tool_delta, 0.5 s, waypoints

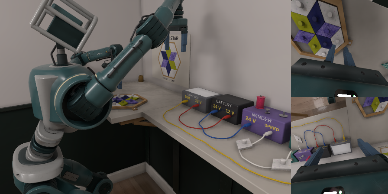R 128 75 968, 0 100 0, -49 0 87, 110. L -166 301 1213, 0 100 0, -52 0 86, 26. Base. Camera 373, -1 29 96, 100 3 0

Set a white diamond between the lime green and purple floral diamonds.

R500500500 L434592471500500484500 B500500500
